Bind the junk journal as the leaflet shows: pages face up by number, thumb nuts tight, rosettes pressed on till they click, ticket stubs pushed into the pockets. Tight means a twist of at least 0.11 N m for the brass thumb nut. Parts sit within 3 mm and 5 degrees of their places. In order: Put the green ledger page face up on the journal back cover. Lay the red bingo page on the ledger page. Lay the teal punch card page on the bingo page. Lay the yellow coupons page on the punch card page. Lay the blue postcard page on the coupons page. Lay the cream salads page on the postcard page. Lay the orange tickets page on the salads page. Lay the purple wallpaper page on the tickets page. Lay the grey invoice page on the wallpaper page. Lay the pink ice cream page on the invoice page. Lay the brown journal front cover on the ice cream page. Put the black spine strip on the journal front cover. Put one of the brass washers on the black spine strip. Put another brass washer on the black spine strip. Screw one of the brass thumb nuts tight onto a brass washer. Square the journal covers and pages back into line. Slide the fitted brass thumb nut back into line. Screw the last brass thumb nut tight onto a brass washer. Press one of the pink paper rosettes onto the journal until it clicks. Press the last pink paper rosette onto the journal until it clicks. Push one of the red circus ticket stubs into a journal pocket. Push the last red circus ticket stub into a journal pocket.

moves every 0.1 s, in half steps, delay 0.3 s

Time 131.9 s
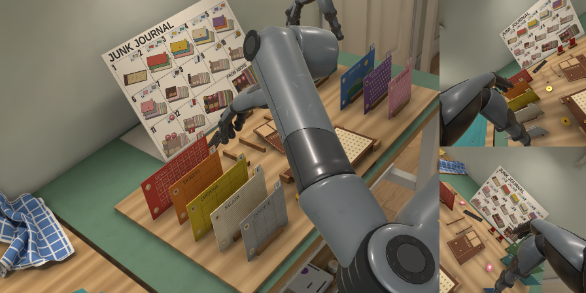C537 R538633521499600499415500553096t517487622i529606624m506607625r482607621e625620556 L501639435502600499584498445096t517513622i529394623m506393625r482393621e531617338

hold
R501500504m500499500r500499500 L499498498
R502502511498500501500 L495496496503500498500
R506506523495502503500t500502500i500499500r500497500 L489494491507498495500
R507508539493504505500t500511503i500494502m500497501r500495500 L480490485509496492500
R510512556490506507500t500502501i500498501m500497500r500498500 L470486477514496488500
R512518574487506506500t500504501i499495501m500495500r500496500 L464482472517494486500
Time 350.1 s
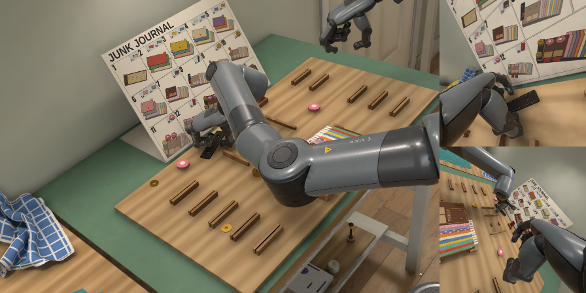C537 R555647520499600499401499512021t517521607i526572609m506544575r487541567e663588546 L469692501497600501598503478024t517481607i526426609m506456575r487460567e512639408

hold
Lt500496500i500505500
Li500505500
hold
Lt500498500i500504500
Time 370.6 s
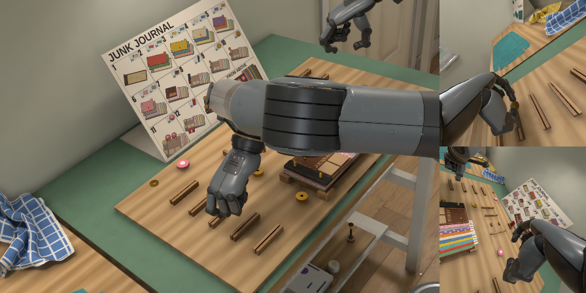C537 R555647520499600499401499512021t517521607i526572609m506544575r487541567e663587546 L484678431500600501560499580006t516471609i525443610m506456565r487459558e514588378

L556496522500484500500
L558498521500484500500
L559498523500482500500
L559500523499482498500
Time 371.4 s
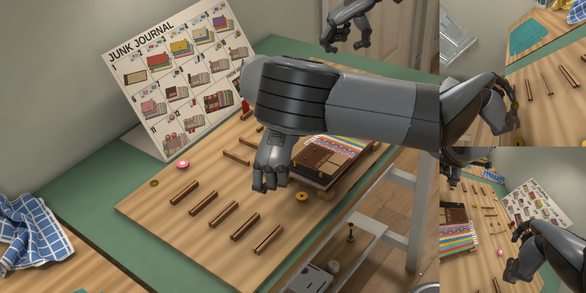C537 R555647520499600499401499512021t517521607i526572609m506544575r487541567e663587546 L508674440500600501540500592006t516471609i525443610m506456565r487459558e513588390

L555502520499484498500
L551502518499486498500
L543502517500488500500
L535504515502492499500
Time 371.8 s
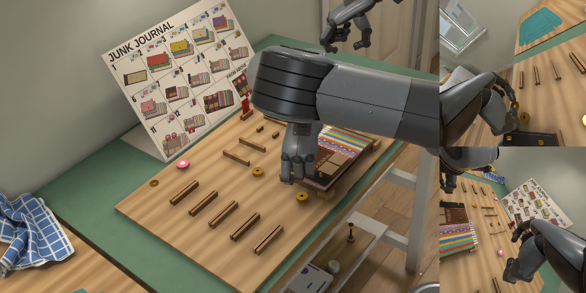C537 R555647520499600499401499512021t517521607i526572609m506544575r487541567e663587546 L521674445499600501527499596006t516471609i525443610m506456565r487459558e512589397

L524506510502496499500i500506497m500499500r500499500
L516508506
L511508505
L507508503
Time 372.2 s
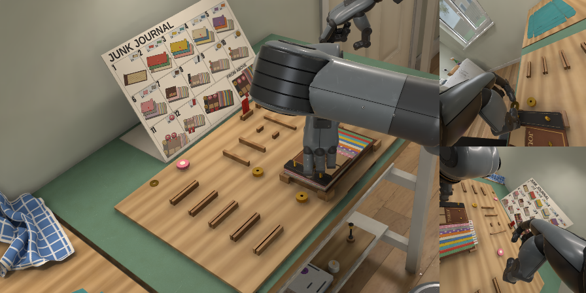C537 R555647520499600499401499512021t517521607i526572609m506544575r487541567e663587546 L529675449499600501520499598006t516471609i525443610m506456565r487459558e512590402

L504506502
hold
hold
hold
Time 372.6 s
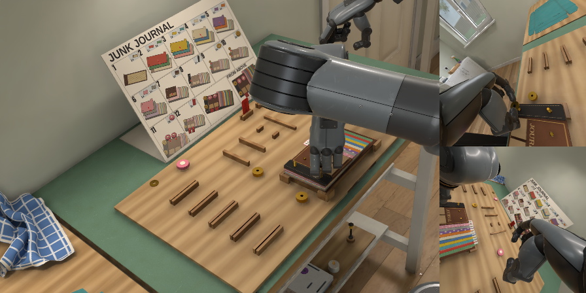C537 R555647520499600499401499512021t517521607i526572609m506544575r487541567e663587546 L531677450499600501520499598006t516471609i525443610m506455565r487458558e512591404

L500500500
L500502500
L500504500
L502506499
L502506499
L500506500
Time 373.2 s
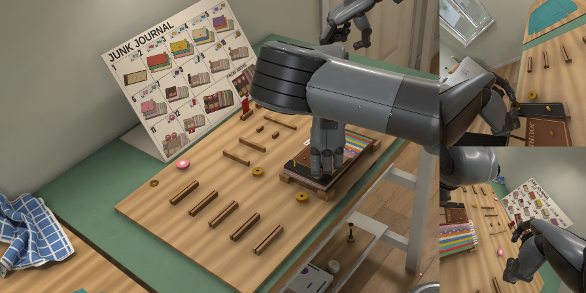C537 R555647520499600499401499512021t517521607i526572609m506544575r487541567e663587546 L532678450500600501520499598006t516471609i525443610m506455565r487458558e512592404

L500506500500498500500
L500506500
L500506500
L500506500t501495498i500505497
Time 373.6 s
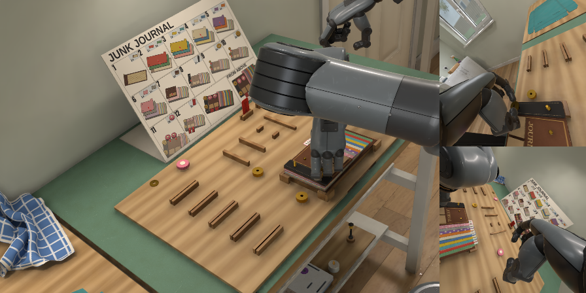C537 R555647520499600499401499512021t517521607i526572609m506544575r487541567e663587546 L532679450500600501519499598006t516471609i525443610m506455565r487458558e512593405

L500506500i500502499
L499506498t499498502i500501502m500501510r500502509
L500508500t499501501i500499501
L500508500t500498500i500501500m500501506r500501505
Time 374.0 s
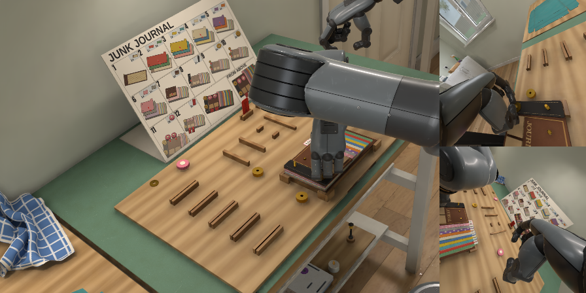C537 R555647520499600499401499512021t517521607i526572609m506544575r487541567e663587546 L532680450500600501519499598000t518465606i524449607m506455565r487458558e512593405

L500506500t501496498i500504498m500500497r500500498
Lt501496499m500500497
Lm500500497r500500497
Lm500500497r500500497
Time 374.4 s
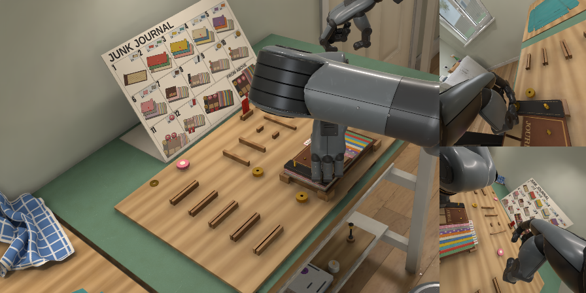C537 R555647520499600499401499512021t517521607i526572609m506544575r487541567e663587546 L532681450500600501519499598000t517465607i524449608m506457573r487460565e511594405

hold
Lm500500497r500500497
Lm500500498r500499498
Lt501500500i500498500m500500501r500500501
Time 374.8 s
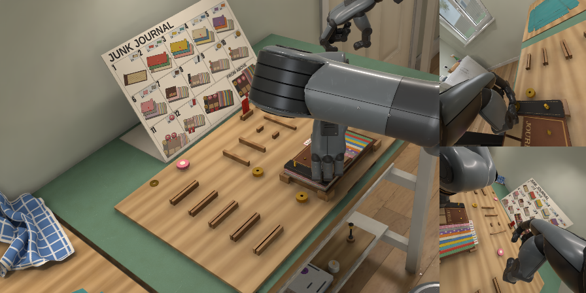C537 R555647520499600499401499512021t517521607i526572609m506544575r487541567e663587546 L532681450500600501519499598000t517464607i524449608m506456568r487460560e512594405

Lt500508502i501488501m500500505r500500505
Lt501511500i502482501m500500506r500501506
Lt500512501i502484501m500500506r500500506
Lr500500503
hold
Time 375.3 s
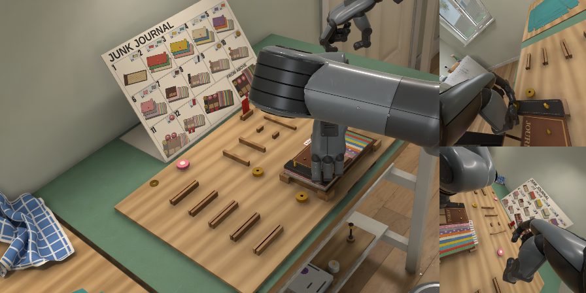C537 R555647520499600499401499512021t517521607i526572609m506544575r487541567e663587546 L532682450500600501519499598006t517470608i525439609m506457572r487460564e511594406

Lt500501500
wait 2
L500498500
L500494500
L500486500
L500480500
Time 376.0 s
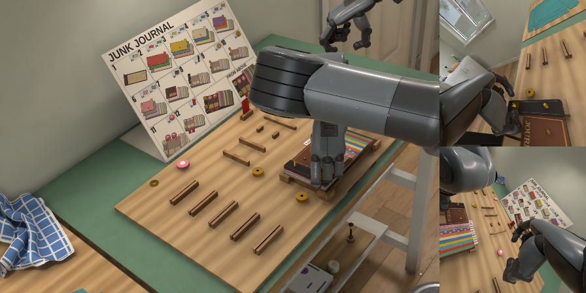C537 R555647520499600499401499512021t517521607i526572609m506544575r487541567e663587546 L532682450500600501519499598017t517477608i526430609m506457575r487460567e511594406

L496476501500502500500e507482495
L488474503500504500500
L475476505500508500500
L460482508500512500500
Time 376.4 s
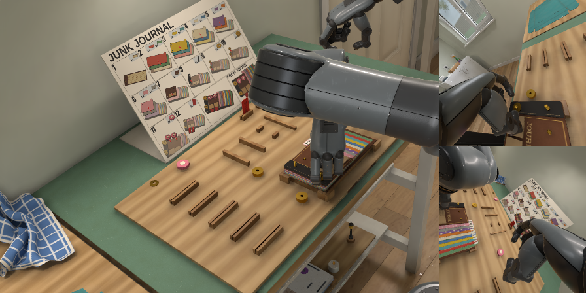C537 R555647520499600499401499512021t517521607i526572609m506544575r487541567e663587546 L531678450500600501519499598017t517477608i526430609m506457575r487460567e512591404

L441490514498518501500
L428496518498522501500
L418502522500524500500
L413506521500526500500
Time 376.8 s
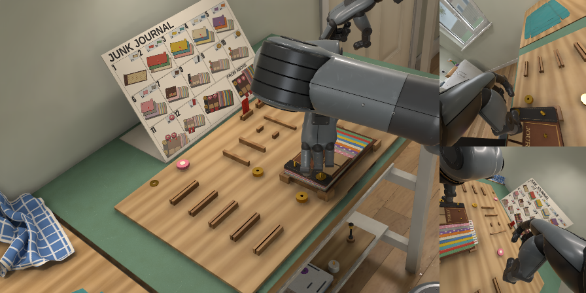C537 R555647520499600499401499512021t517521607i526572609m506544575r487541567e663587546 L525674452500600501526499596017t517477608i526430609m506457575r487460567e513589403

L411506519500528500500
L410504518501528502500e501498502
L411504519501528502500
L413502521501528502500
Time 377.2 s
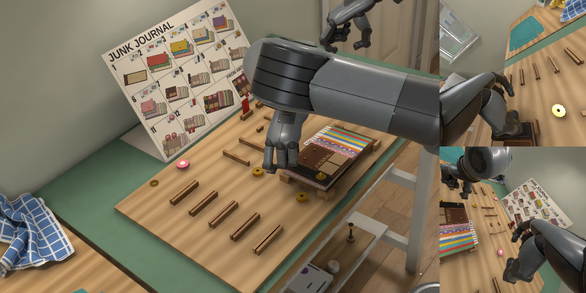C537 R555647520499600499401499512021t517521607i526572609m506544575r487541567e663587546 L506674456501600500544499590017t517477608i526430609m506457575r487460567e512590402

L411504519501528502500
L410506521501528502500
L410506521501526502500
L411504522501526502500
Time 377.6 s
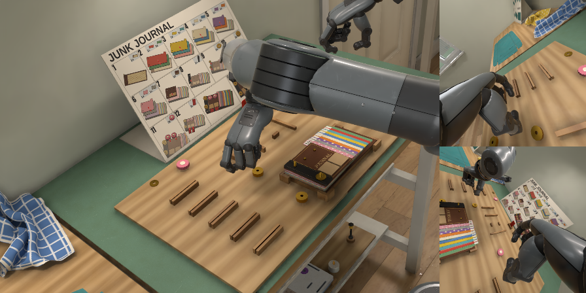C537 R555647520499600499401499512021t517521607i526572609m506544575r487541567e663587546 L487675460501600500561499579017t517477608i526430609m506457575r487460567e512591403

L411504522501528502500
L413504521501528502500
L414506520501526502500
L417506520502526503500
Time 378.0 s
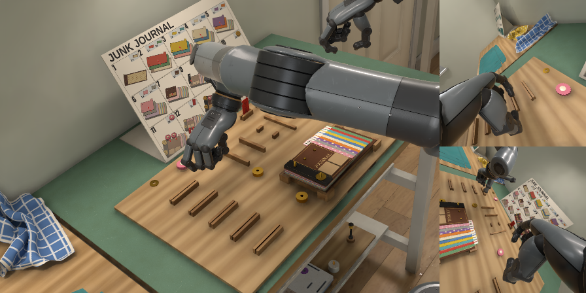C537 R555647520499600499401499512021t517521607i526572609m506544575r487541567e663587546 L467676464501600500576499565017t517477608i526430609m506457575r487460567e511595406

L428510518504522502500
L440514515503518501500
L455518512501514502500
L468522507501508502500
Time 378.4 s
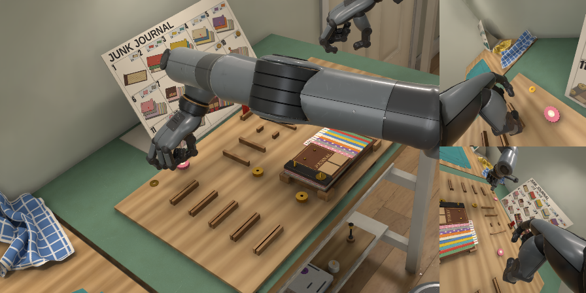C537 R555647520499600499401499512021t517521607i526572609m506544575r487541567e663587546 L449677468501600500587499550017t517477608i526430609m506457575r487460567e511601409

L479524505
L485528503
L488526501
L490526500
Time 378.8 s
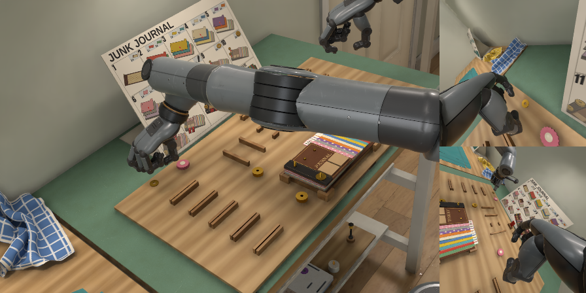C537 R555647520499600499401499512021t517521607i526572609m506544575r487541567e663587546 L440681470501600500591499542017t517477608i526430609m506457575r487460567e511607413

L490520500
L494518502
L496510501
L497506499
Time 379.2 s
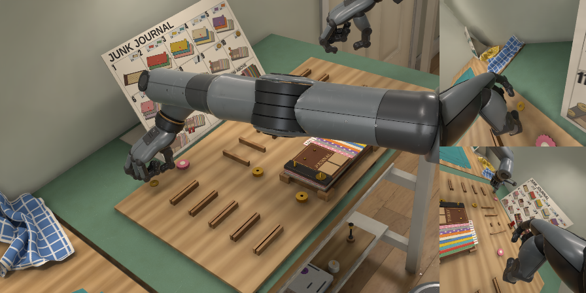C537 R555647520499600499401499512021t517521607i526572609m506544575r487541567e663587546 L437687470501600501591499543017t517477608i526430609m506457575r487460567e511611415

hold
hold
hold
L500502500
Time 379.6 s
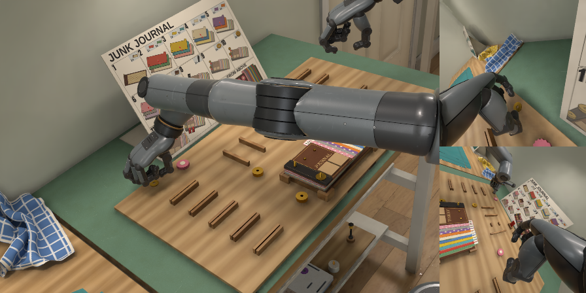C537 R555647520499600499401499512021t517521607i526572609m506544575r487541567e663587546 L436689470501600501591499542017t517477608i526430609m506457575r487460567e511613416

hold
L499506498
L501508497
L501510497
L499510498
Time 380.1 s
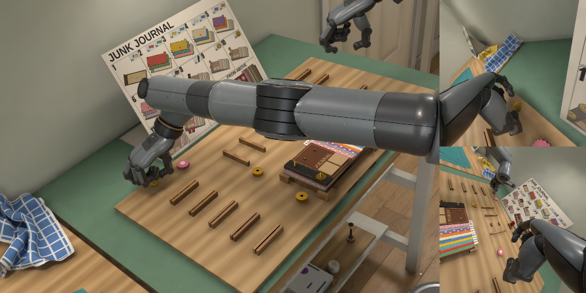C537 R555647520499600499401499512021t517521607i526572609m506544575r487541567e663587546 L436689470500600501591499543017t517477608i526430609m506457575r487460567e511613416

L499512498
L500510500
L500506500
L500504500
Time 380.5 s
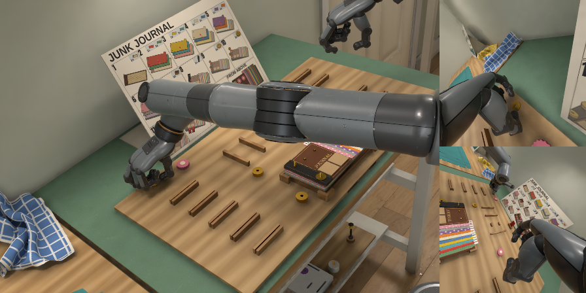C537 R555647520499600499401499512021t517521607i526572609m506544575r487541567e663587546 L436692470501600501591499542017t517477608i526430609m506457575r487460567e511614416

hold
Lt500501500
hold
Li500499500
Lt500498500i500503500
Lt500495500i500505500
hold
Li500505500
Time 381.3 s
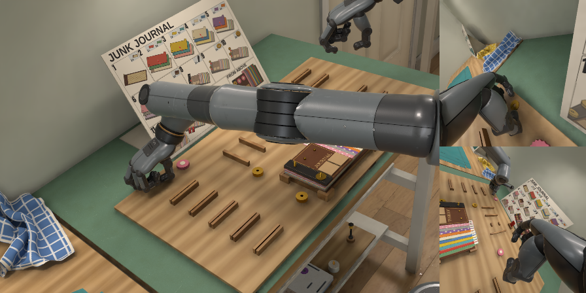C537 R555647520499600499401499512021t517521607i526572609m506544575r487541567e663587546 L436693470500600501591499542017t517477607i526430609m506457575r487460567e511615416

Li500505500
Lt500498500i500505500
Lt500498500i500505500
Lt500497500i500505500
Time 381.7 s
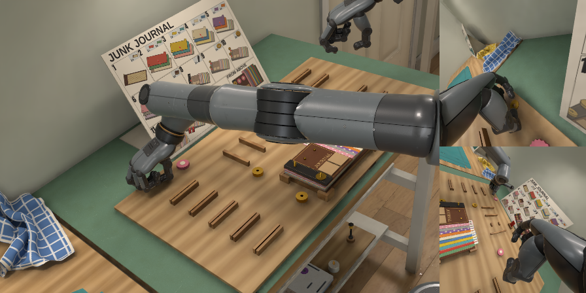C537 R555647520499600499401499512021t517521607i526572609m506544575r487541567e663587546 L436693470501600501591499542010t517473607i525437609m506457575r487460567e511615417

L499500498t500496500i500505500
L499500498i499505500
L500496500t500495500i499506499
L500492500t501494500i500507499
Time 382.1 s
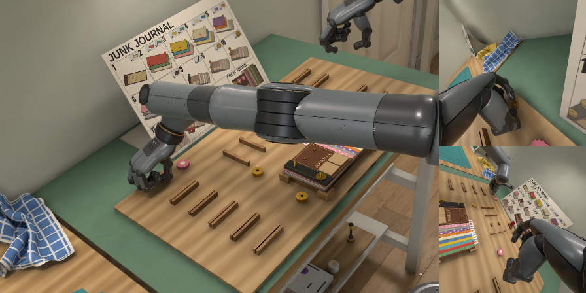C537 R555647520499600499401499512021t517521607i526572609m506544575r487541567e663587546 L436692470500600501591499542006t517472608i525441610m506457575r487460567e511615416

L500486500i499507498
L500484500t502496498i500504497m500500499
L502484499t502494496i500506495m500500497r500500497
L502486499
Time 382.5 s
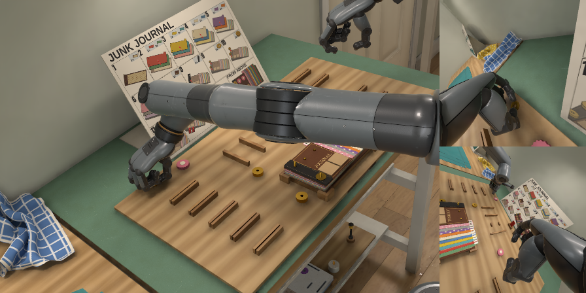C537 R555647520499600499401499512021t517521607i526572609m506544575r487541567e663587546 L436691470501600501591499543005t516471610i525443612m506457575r487460567e511614416

L500486500m500500497r500500497
L500488500t501494497m500500497r500500497
L499490498
Lm500500497r500500497
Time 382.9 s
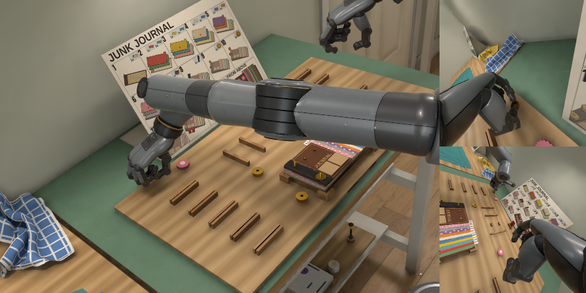C537 R555647520499600499401499512021t517521607i526572609m506544575r487541567e663587546 L436687470500600501591499542006t517472609i525443610m506457572r487460563e511612415

L500498500
Lm500500497r500499498
hold
hold
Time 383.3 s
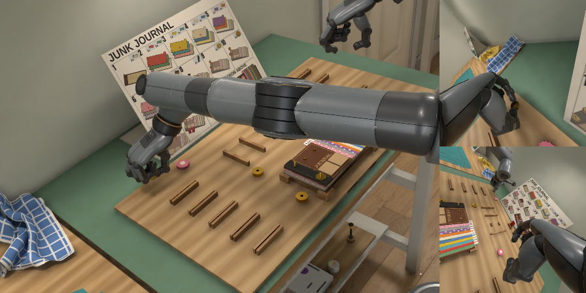C537 R555647520499600499401499512021t517521607i526572609m506544575r487541567e663587546 L436686470501600501590499543006t516472609i525443610m506456568r487460560e511611415

L503496501m500499498r500499498
L506492498
L511484498500498500500
L516476499500494500500
L525468497500492500500
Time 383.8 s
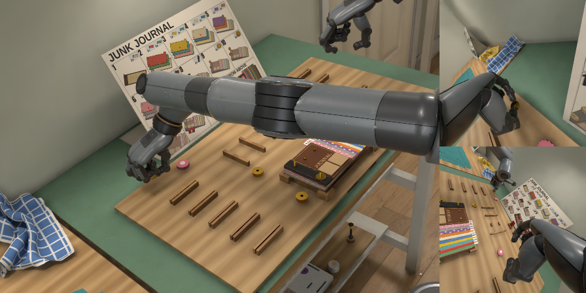C537 R555647520499600499401499512021t517521607i526572609m506544575r487541567e663587546 L436686470500600501591499542006t516472609i525443610m506456565r487458558e511610414

L531464496500490500500
L543468495500488500500
L550472495499484498500
L559482494499480498500e505468494
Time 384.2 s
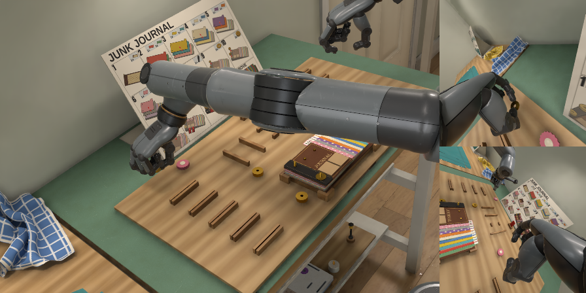C537 R555647520499600499401499512021t517521607i526572609m506544575r487541567e663587546 L441679469500600501588499547006t516472609i525443610m506455565r487458558e510604412

L568490492499478498500
L572496492499476498500
L574498491499474498500
L574498491499474498500
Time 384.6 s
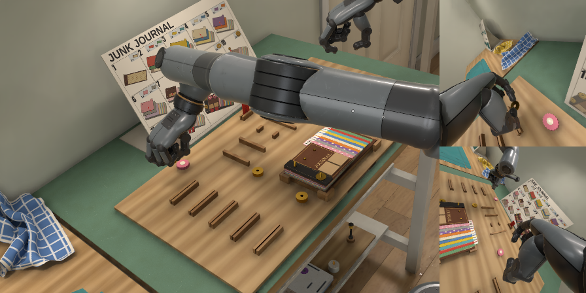C537 R555647520499600499401499512021t517521607i526572609m506544575r487541567e663587546 L454675468500600501581499559006t516472609i525443610m506455565r487458558e511597409

L575498492499474498500
L575500492499474498500
L575500492499474498500
L575500492499474498500
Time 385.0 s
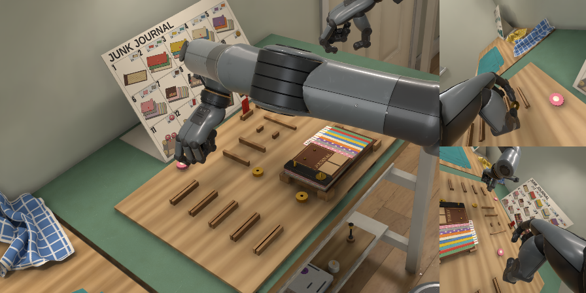C537 R555647520499600499401499512021t517521607i526572609m506544575r487541567e663587546 L470675466500600501568499573006t516472609i525443610m506455565r487458558e512594408

L575500492499474498500
L575502492501474497500
L576502494502474499500
L575500492499474498500
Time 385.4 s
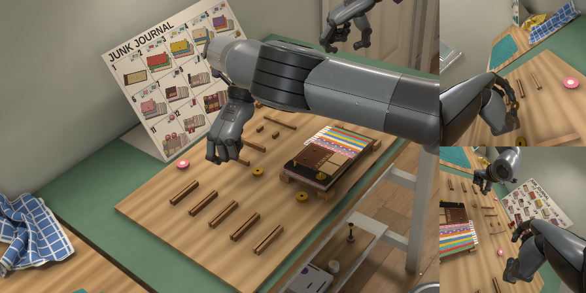C537 R555647520499600499401499512021t517521607i526572609m506544575r487541567e663587546 L486674464499600501553500585006t516472609i525443610m506455565r487458558e512593408

L575500492499474498500
L572502492499476498500e503498508
L568502492499478498500
L558502496499480498500
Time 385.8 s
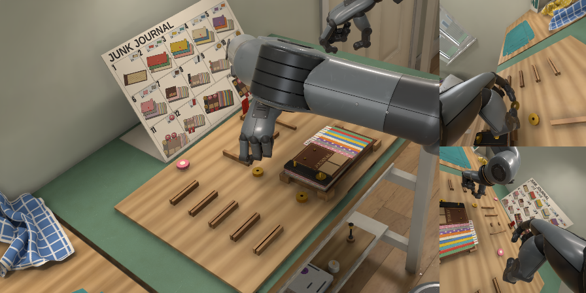C537 R555647520499600499401499512021t517521607i526572609m506544575r487541567e663587546 L503675463499600501535499594006t516472609i525443610m506455565r487458558e512593409

L548506496501484497500
L534508496502490499500
L522508497
L514508500499498498500
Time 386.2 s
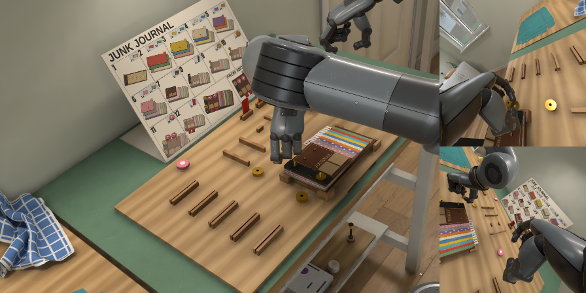C537 R555647520499600499401499512021t517521607i526572609m506544575r487541567e663587546 L516675462499600501521499598006t516472609i525443610m506455565r487458558e513594410

L509508499
L504506499
hold
hold
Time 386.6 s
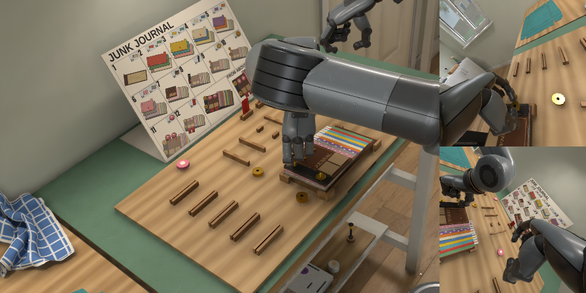C537 R555647520499600499401499512021t517521607i526572609m506544575r487541567e663587546 L519677462500600501519499598006t516472609i525443610m506455565r487458558e512595411

L502500499
hold
hold
hold
L500502500
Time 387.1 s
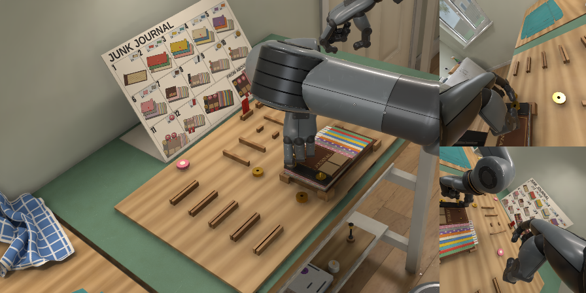C537 R555647520499600499401499512021t517521607i526572609m506544575r487541567e663587546 L520677461500600501519499598006t516472609i525443610m506455565r487458558e512595411

hold
L502504499
L501504497
L501506497
L500506500
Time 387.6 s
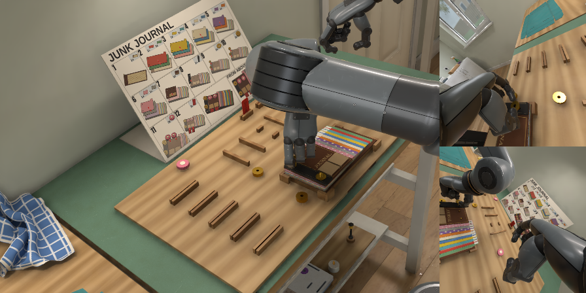C537 R555647520499600499401499512021t517521607i526572609m506544575r487541567e663587546 L520678461500600501519499598006t516472609i525443610m506455565r487458558e512595411

L501508502i499505497
L500506500
L500506500
L500504500
